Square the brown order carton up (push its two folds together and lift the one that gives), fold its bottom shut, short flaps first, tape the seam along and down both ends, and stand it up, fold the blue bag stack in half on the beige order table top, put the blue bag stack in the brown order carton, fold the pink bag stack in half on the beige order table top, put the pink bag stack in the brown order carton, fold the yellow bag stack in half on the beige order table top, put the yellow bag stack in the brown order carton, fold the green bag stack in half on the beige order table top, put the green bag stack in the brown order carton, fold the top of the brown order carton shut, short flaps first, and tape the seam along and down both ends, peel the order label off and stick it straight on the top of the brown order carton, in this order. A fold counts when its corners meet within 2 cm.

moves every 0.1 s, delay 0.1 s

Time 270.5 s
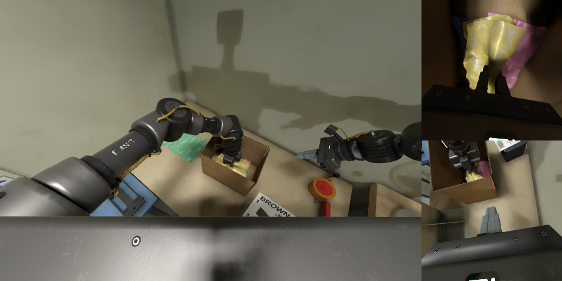C555 R586628325450582529550500587000e656552257 L527678337515599492550500586014e468577327 E500556

hold
hold
hold
L500499500
hold
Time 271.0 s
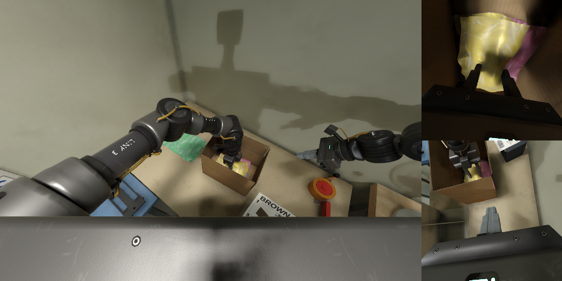C555 R586628324450582529550500587000e656552257 L527679337515599491550500586045e468577327 E500556

L500495500500500500505
L500472500
L500447500e488461515
L499432500e487451516
L498429499e488451513
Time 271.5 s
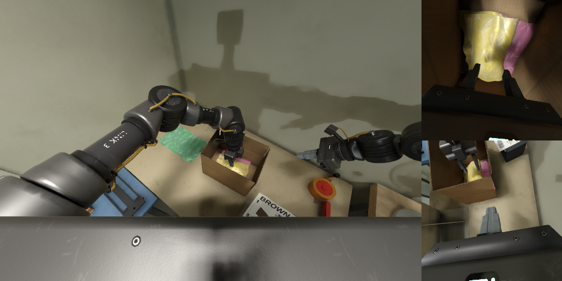C555 R586628324450582529550500587000e656552257 L528661337515599492550499586050e463564331 E500556

L499429499e488452508
L498430500499501500500e489452507
L490436504500509500500e486452504
L480446509501518501500e484455502
L472465515502525501500e484464501
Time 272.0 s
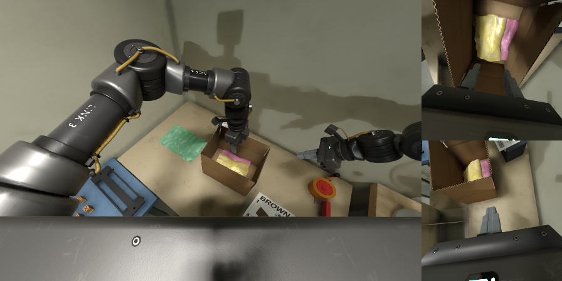C555 R586628325450582529550500587000e656552257 L524628339514599491560498580050e456540335 E500556

L467483518503529501500
L466496519503531501500
L466500519504532501500
L467502519504531501500
L466502519504531501500
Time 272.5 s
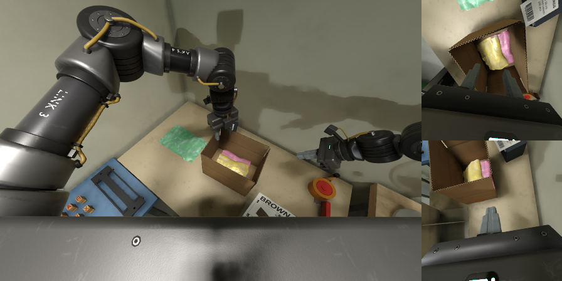C555 R586628324450582529550500587000e656552257 L507624348508599492593496537050e447531335 E500556

L466502519503531501500
L466503519503532501500
L467506520504531501500
L466510520504531501500
L467517520504531501500
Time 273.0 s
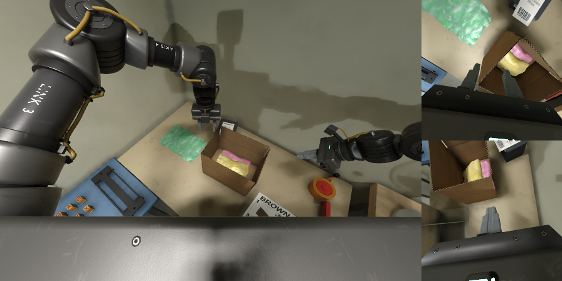C555 R586628324450582529550500587000e656552257 L490627358502600495598497482050e440527336 E500556

L468526520504531501500
L473542517504527501500e489529506
L479556513503521501500e489549508
L488566508501512500500e494562507
L495570504e504562502
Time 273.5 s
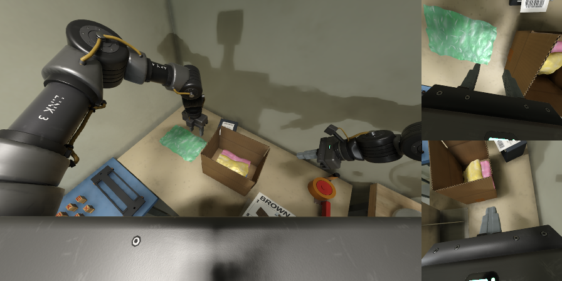C555 R586628325450582529550500587000e656552257 L478650366500600499583500444050e435545338 E500556

L500571500
L502566499
L502541499e510537495
L501516499e501517497
L500501500
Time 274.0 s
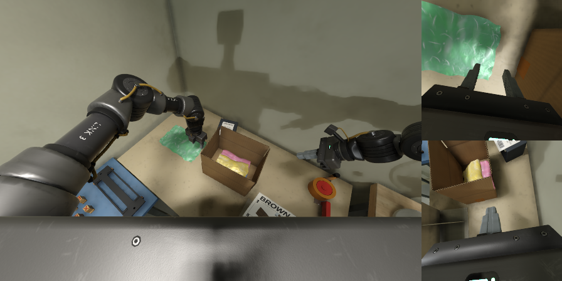C555 R586628324450582529550500587000e656552257 L477675366500600499583500444050e439566336 E500556

hold
hold
hold
L501500500
hold
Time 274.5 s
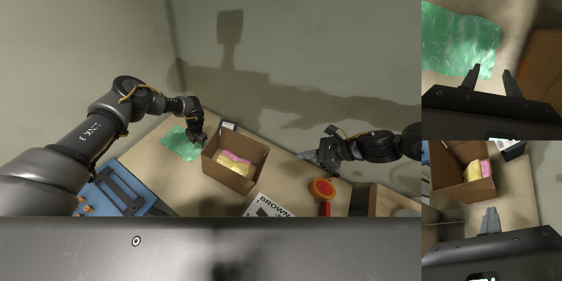C555 R586628324450582529550500587000e656552257 L478675366500600500583500444050e439566336 E500556

hold
hold
L499510501
L497520502501499500500
L496526502e503526494
L496525502e505526494
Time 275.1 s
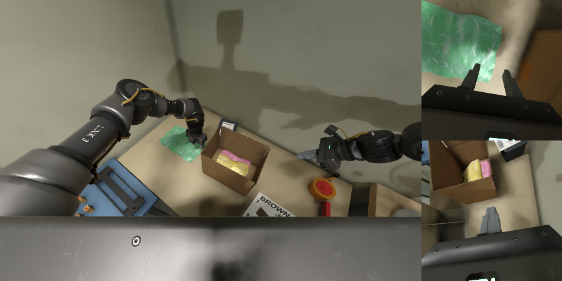C555 R586628325450582529550500587000e656552257 L477680366500600500583500445050e441572335 E500556

L497527501e509526492
L500528501e512526490
L500524500e511524491
L500517500e507518493
L499508500e503509497
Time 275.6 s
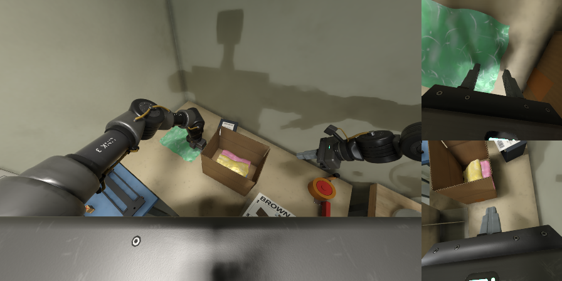C555 R586628324450582529550500587000e656552257 L476693367500600500583500445050e445584330 E500556

Le500504499
hold
L500501500500499500460
L500501500500500500460
L500501500500500500460
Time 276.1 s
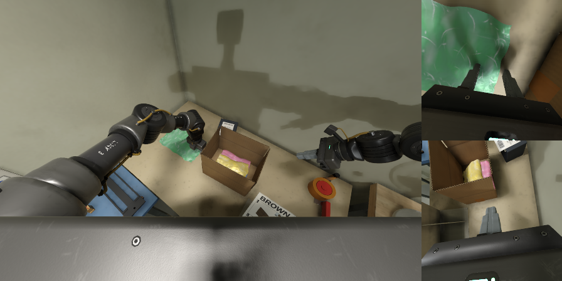C555 R587628325450582529550500587000e656552257 L476694367500600501584500445049e446585330 E500556

L500500500500500500460
hold
hold
hold
hold
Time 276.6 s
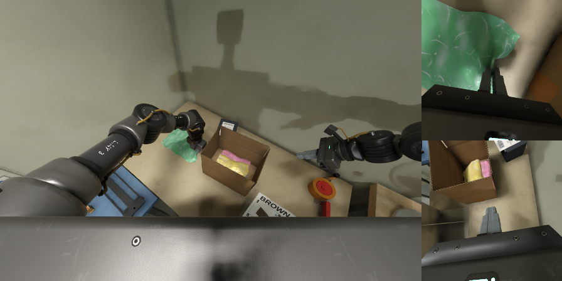C555 R586628325450582529550500587000e656552257 L476694367500600501583501445006e446585330 E500556

L498501497
L488500482499503500500
L477498466499505500500
L471497456500507500500
L470496455500507499500
L470496454499507500500
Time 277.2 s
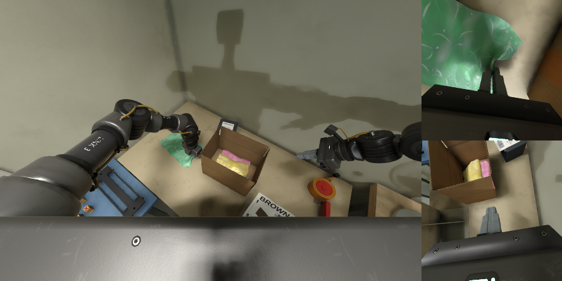C555 R586628324450582529550500587000e656552257 L468693353499600501579501439006e426581332 E500556

L471496454499507500500
L474497454499507500500
L475497454499506500500e463505490
L483497451499505499500
L494498450498503498500
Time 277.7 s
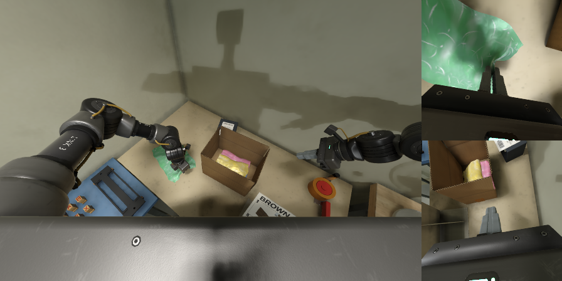C555 R586628324450582529550500587000e656552257 L454691330500600501572501430006e406582328 E500556

L510499452497501497500
L525500455496499497500
L536500460496497496500
L541501464496495496500
L543501466496494496500
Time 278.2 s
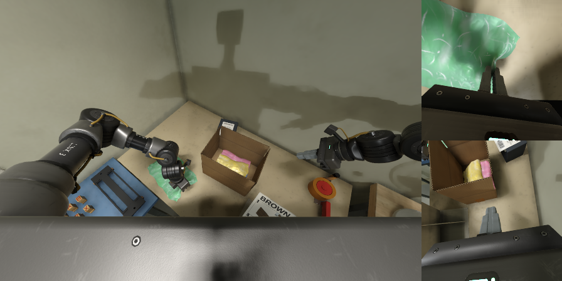C555 R586628324450582529550500587000e656552257 L464691307506600496573493432006e411590327 E500556

L543501466496494496500e533517498
L543501466496495495500e533516496
L541500468496495496500
L535496473498495497500
L524491481500495499500
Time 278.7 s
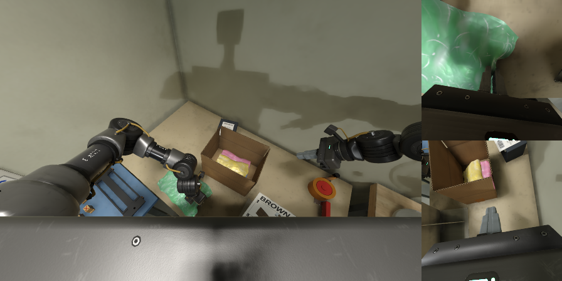C555 R586628325450582529550500587000e656552257 L486691290513599490578483440006e428598325 E500556

L501483498501497501500
L481475514501499503500
L470470522
L468469522
L469470522
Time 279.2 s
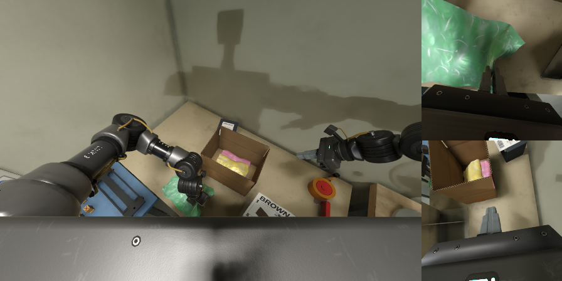C555 R586628324450582529550500587000e656552257 L482680293512599492580486442006e422588329 E500556

L472472520
L482482513
hold
hold
hold
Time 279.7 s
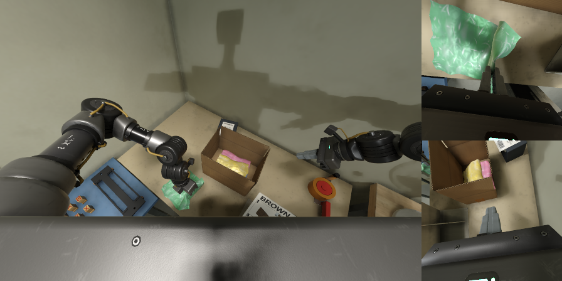C555 R587628324450582529550500587000e656552257 L472671300511599492580486442006e413580331 E500556

hold
hold
L499500499
hold
hold
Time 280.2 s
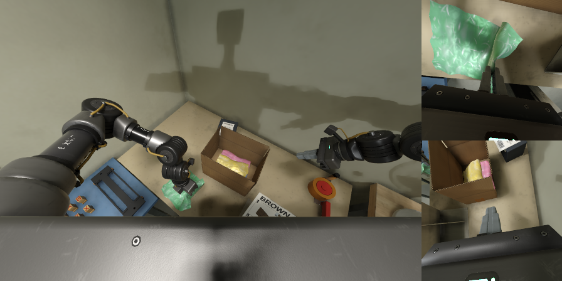C555 R587628324450582529550500587000e656552257 L472671300511599492580486442006e413580331 E500556

hold
hold
hold
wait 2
L488505510497502496500
L476510520494504492500
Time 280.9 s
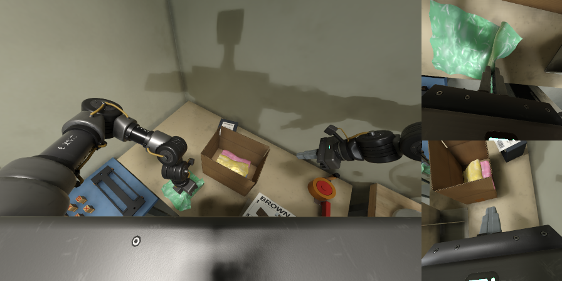C555 R586628325450582529550500587000e656552257 L470671301512599490580484441006e409580330 E500556

L468514526492505489500
L468515525492505489500
L473517522493504490500e464499483
L479518518494502492500
L484520515495501493500
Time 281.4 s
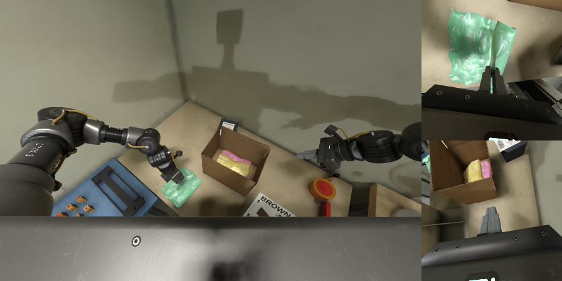C555 R587628324450582529550500587000e657552257 L457680312528593476571464439006e388580321 E500556

L485521514495500494500
L485522513496500495500
L485521511496500495524
L491513507
hold
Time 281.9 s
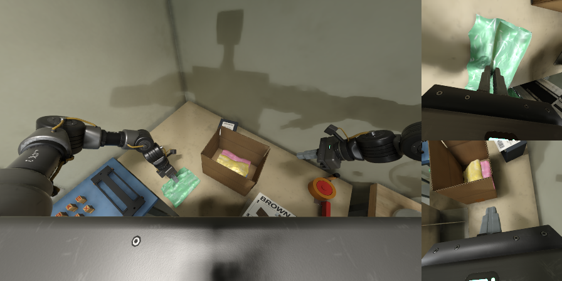C555 R587628324450582529550500587000e657552257 L450690318536588469567453442022e386585317 E500556

hold
L500497501
L493484506
L489471509502500502540
L495467504506500506540
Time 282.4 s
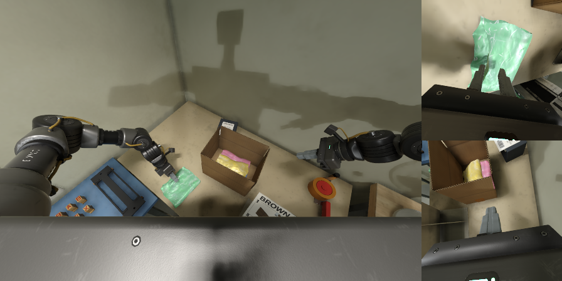C555 R586628324450582529550500587000e656552257 L447684320535589471567455442034e382580318 E500556

L506472494508500510540
L515478488510500512540
L518484485511500513537
L520491483511500513500
L521497481510500512500
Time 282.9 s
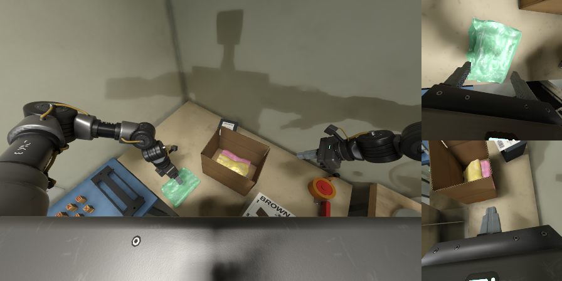C555 R586628325450582529550500587000e656552257 L454673315515598488574480436100e389575324 E500556

L523501480510500512500e560506523
L522503480510500512500
R500500500 L515502487507500508500
hold
R499499500 L500500499
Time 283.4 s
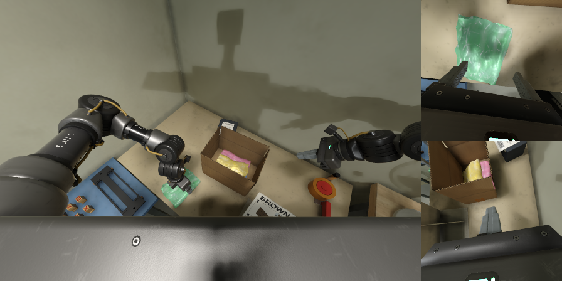C555 R586628325450582529550500587000e655552257 L462674308500600501576500435100e412578332 E500556

hold
L499502500
L500510499
L502518499499501500500
L501523498
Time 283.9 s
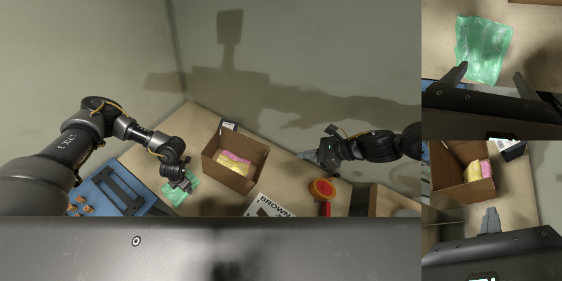C555 R586628325450582529550500587000e656552257 L462677307500600500576500435100e412581331 E500556

L500525498
L499529499
L500530500500500500500
L500525500
L500517500500500500460
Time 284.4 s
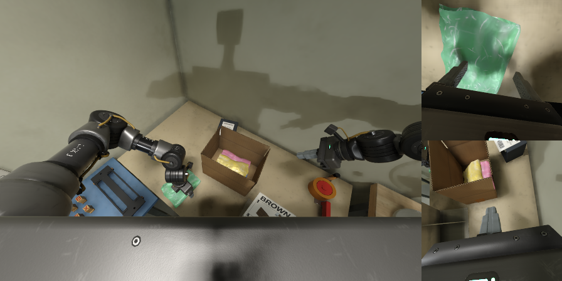C555 R587628325450582529550500587000e656552257 L463691307500600499575499434100e413590326 E500556

L500509500500500500460
L500503499500500500460
L500503498500500499460
L500503499500500499490
L500503499499500499490
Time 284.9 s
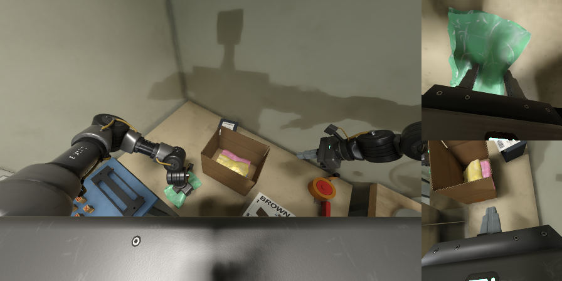C555 R586628325450582529550500587000e656552257 L462693307499600501575501434043e413592326 E500556

R500500500 L500503499499500499490
L500503499499500499490
L500503499499500500490
L500503499499500500490
L499503499499500499490
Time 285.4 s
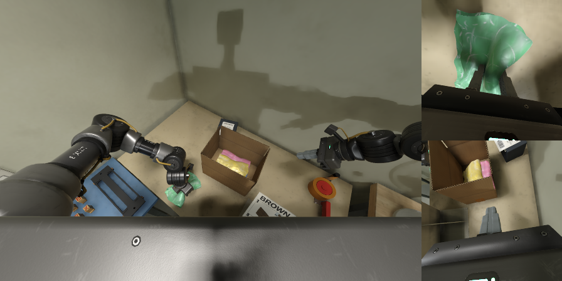C555 R586628325450582529550500587000e656552257 L463693307499600500575501434024e413592326 E500556

L499503499499500499490
L499503499499500499490
L500503499499500500492
L500503499499500500492
L500503499500500500492
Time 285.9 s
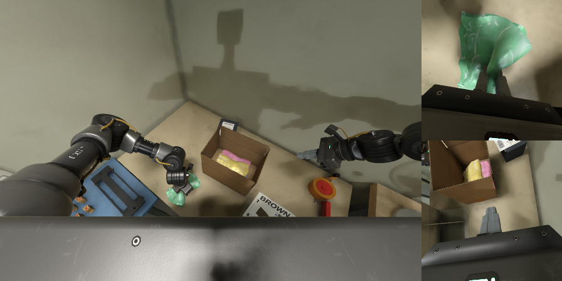C555 R586628325450582529550500587000e656552257 L463693307499600500575500434016e413592326 E500556

L499499499500500499492
L498478500499499499492
L497455502499498500500e496466515
L499440504499493500500e500455518
L501437502498487500500e502452517
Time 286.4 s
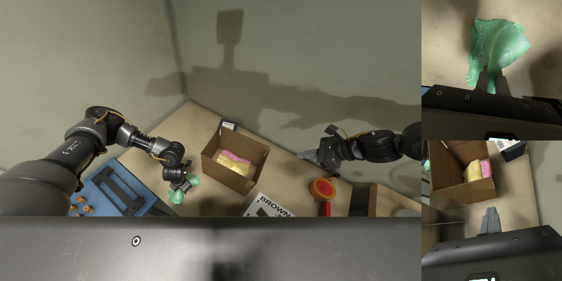C555 R587628324450582529550500587000e657552257 L462679307501600500578499437015e412581330 E500556

L504436501497480500500
L505437501497476500500
L506437502497474500500e508436512
L506437501496473500500e508431508
L507438501496473501500
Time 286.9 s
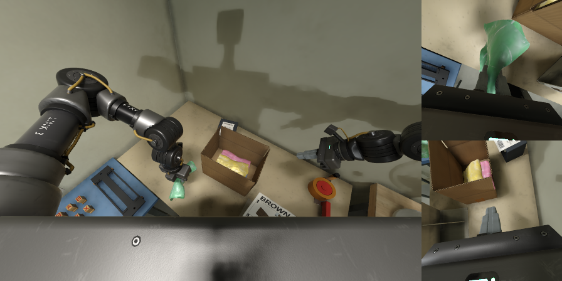C555 R587628324450582529550500587000e656552257 L465647308503600496596496473015e414553336 E500556

R500500500 L509440501496473500500
L514444504496473500500
L520451507496473500500
L527458511497473500500
L534465513497474500500
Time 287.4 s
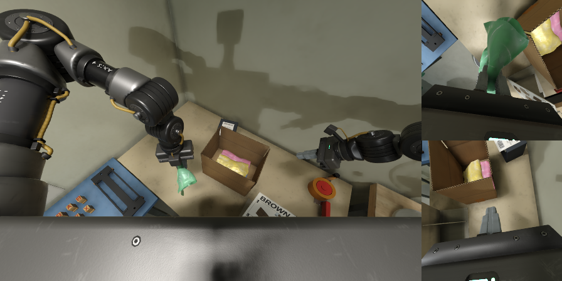C555 R587628325450582529550500587000e657552257 L473620311506599492598496520015e415529335 E500556

L542474516497474499500
L549481520497473499500e532488500
L554490522497474499500e539495501
R500500499 L557495524498476499500
L558499524498476499500
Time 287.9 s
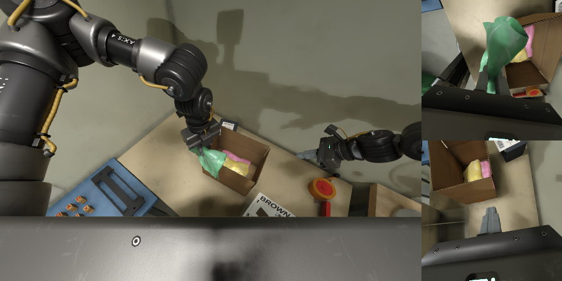C555 R586628325450582529550500587000e656552257 L498611321511599489579498562015e432524335 E500556

L558500525498476499500
R500500500 L557501525498477499500
L553501523499479499500
L534500514500486500500
L513500506
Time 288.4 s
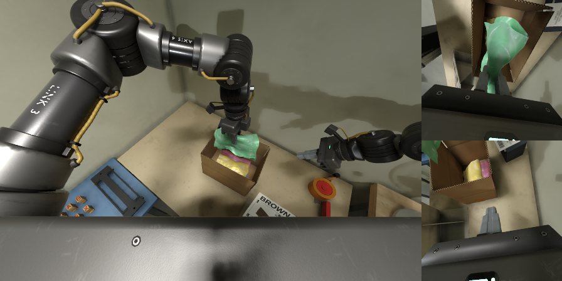C555 R586628324450582529550500587000e656552256 L524611333514598490551501586014e454528333 E500556

L501500501501499499500
L497500500500500499500
hold
hold
hold
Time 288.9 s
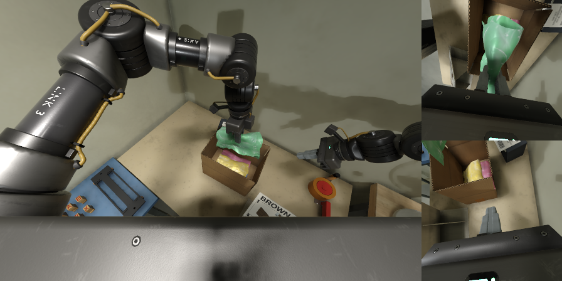C555 R587628324450582529550500587000e657552257 L525611333515598491550501586014e455529333 E500556

hold
hold
hold
hold
hold
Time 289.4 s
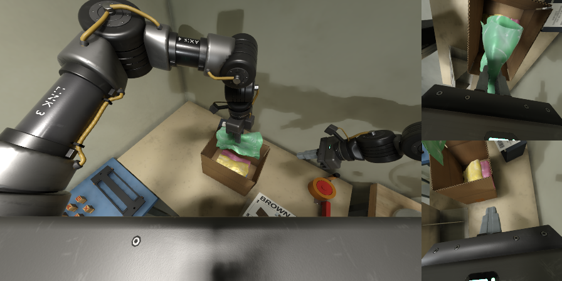C555 R587628324450582529550500587000e656552257 L524611333515598491551501586014e455529333 E500556

hold
hold
hold
L500524500
L499549499501499499500e503532505
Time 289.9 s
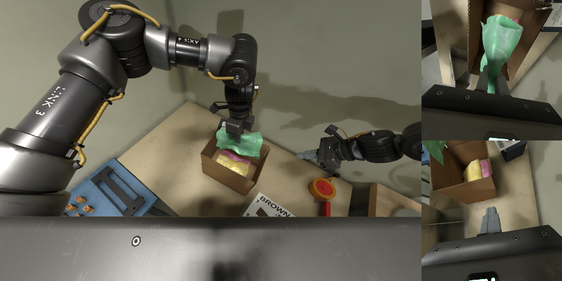C555 R586628325450582529550500587000e656552257 L525614333515598491551500586014e455530334 E500556

L499564499e504543505
L499562500e504541503
L500562499
L500561499
L501557500
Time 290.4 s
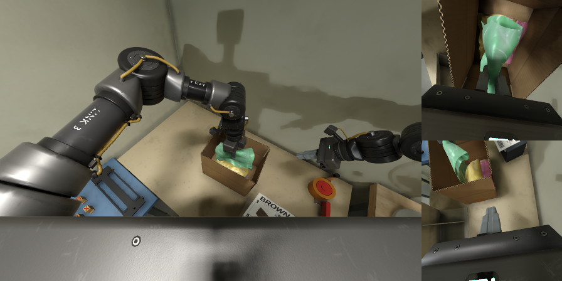C555 R586629324450582529550500587000e656552257 L525647332516598491550500587014e458553334 E500556

L501553503
L503545506
L505537508
L505533509
L505532508
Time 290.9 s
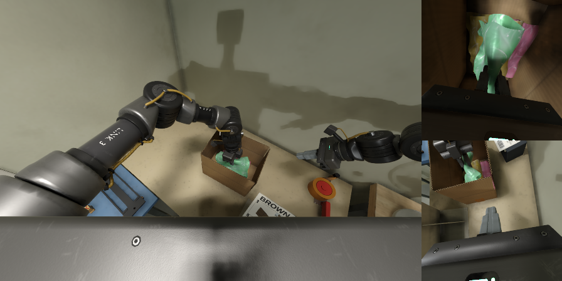C555 R586628324450582529550500587000e656552257 L526670335516598491550500587014e464570330 E500556

L503520506
hold
L500500501
hold
hold
hold
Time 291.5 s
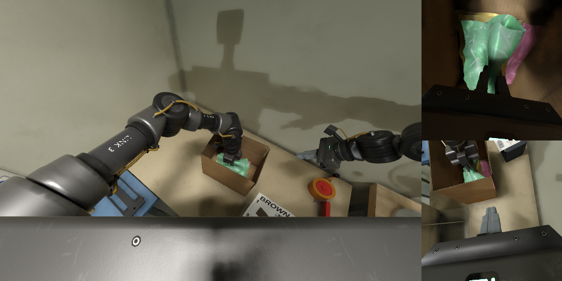C555 R586628324450582529550500587000e656552257 L527675337516598491550500587014e466573329 E500556

L500500500500500500531
hold
hold
hold
hold
hold
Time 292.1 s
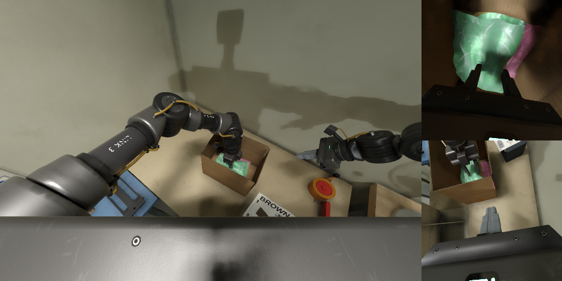C555 R586628324450582529550500587000e656552257 L527675337516598491550500587045e466573329 E500556

L499496499e499494502
L498475499e493478508
L497451500
L496437501
L495435500
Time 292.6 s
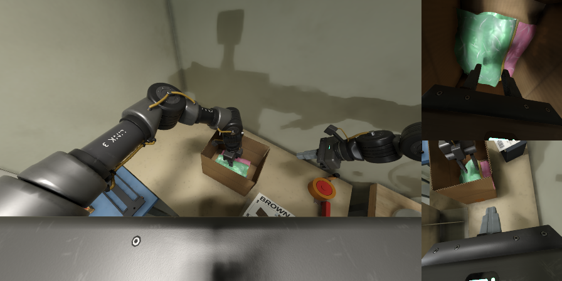C555 R586628324450582529550500587000e656552257 L526662337516598492550499587045e462561333 E500556

L495435500
L495437500499498500540e486455506
L492443501499491501540e484459504
L487450502499482501540e480468503
L483468503499473501540e476483504
